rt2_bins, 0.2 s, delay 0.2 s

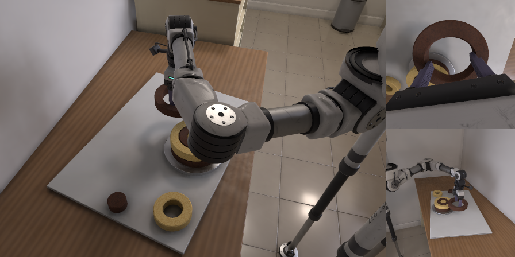R 697 -68 124, 1 0 -100, 0 -100 0, 81. Base. Camera 432 614 732, 21 -66 -72, -94 -33 3

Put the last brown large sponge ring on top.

0 104 154 127 128 128 128 54 128 128 128
